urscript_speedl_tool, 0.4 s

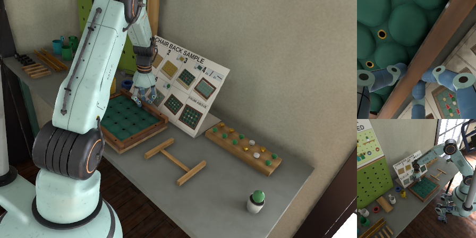R -77 623 952, 3 100 0, 68 -2 74, 17, tips 0 -22 147, 11 10 144, -9 9 145. Base. Camera 678, 7 59 81, 99 -12 0

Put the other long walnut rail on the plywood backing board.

speedl(in_tool([0.000, 0.002, 0.008, 0.00, 0.00, 0.00]), a=5)
rq_move(251)
set_thumb([0.000, 0.000, 0.000])
set_index([0.000, 0.000, 0.000])
set_middle([0.000, 0.000, 0.000])
set_base([0.000, 0.000, 0.000])
